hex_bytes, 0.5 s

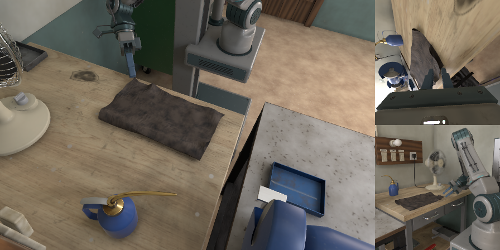R -143 555 630, 22 64 -74, -18 77 61, 20. Camera 590, 6 79 60, 100 -8 0

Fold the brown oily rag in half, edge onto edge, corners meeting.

7E97596855677FA80A8C1
